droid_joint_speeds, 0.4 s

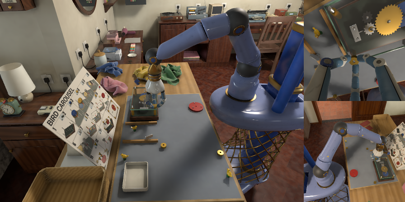R joints -43 39 -42 93 29 60 134, 541 118 98, 0 0 -100, -79 -62 0, 17, tips 0 -18 146, 15 8 146, -11 10 145. Torso joints 515. Base. Camera 556 849 648, 0 -81 -58, -100 2 -3

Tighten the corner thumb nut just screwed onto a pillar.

[0.00, 0.00, 0.00, 0.00, 0.00, 0.00, 0.00, 0.87, -0.003, -0.051, 0.028, 0.074, 0.017, 0.043, -0.034, 0.071, 0.040, 0.000, 0.000, 0.000, 0.000]
